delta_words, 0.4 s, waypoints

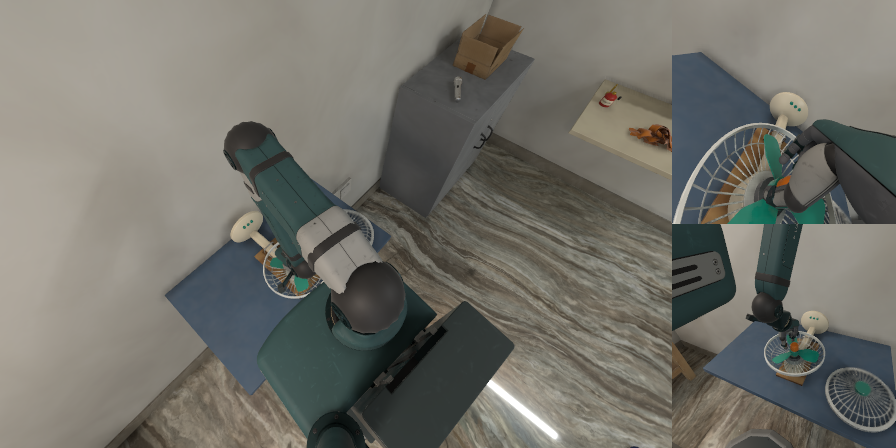R -164 947 387, 0 100 0, -62 0 78, 22, tips 15 20 124, 15 71 125, 6 43 74. Base. Camera 1097, 0 86 51, 100 0 0

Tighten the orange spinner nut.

R right 24 down 1 away 13 cw 5 close 2t501502500i500500500m500500500
